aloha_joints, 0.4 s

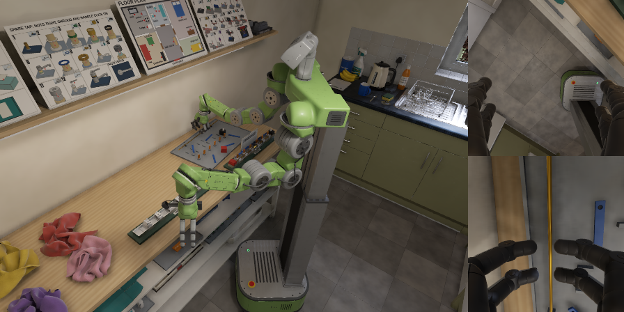R joints 47 31 19 44 153 98 -44, 498 -625 912, 17 -12 -98, -82 54 -21, 17, tips 18 -17 131, 18 17 131, -18 17 131, -18 -16 131. L joints 29 2 94 21 73 -162 133, 480 421 1147, 0 0 -100, 0 -100 0, 126, tips 18 74 147, 18 -74 147, -18 -74 147, -18 74 147. Torso joints 816. Base. Camera 390 1189 2068, -6 -80 -60, -100 4 5
[0.513, 0.039, 1.649, 0.367, 1.267, -2.832, 2.326, 1.00, 0.018, 0.074, 0.147, 0.018, -0.074, 0.147, -0.018, -0.074, 0.147, -0.018, 0.074, 0.147, 0.819, 0.537, 0.329, 0.768, 2.665, 1.716, -0.764, 0.14, 0.018, -0.017, 0.131, 0.018, 0.017, 0.131, -0.018, 0.017, 0.131, -0.018, -0.016, 0.131, 0.816, 0.000, 0.000, 0.000]

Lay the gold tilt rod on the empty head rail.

[0.513, 0.039, 1.649, 0.367, 1.267, -2.831, 2.326, 1.00, 0.018, 0.074, 0.147, 0.018, -0.074, 0.147, -0.018, -0.074, 0.147, -0.018, 0.074, 0.147, 0.821, 0.569, 0.273, 0.730, 2.701, 1.634, -0.733, 0.14, 0.018, -0.017, 0.131, 0.018, 0.017, 0.131, -0.018, 0.017, 0.131, -0.018, -0.017, 0.131, 0.816, 0.000, 0.000, 0.000]
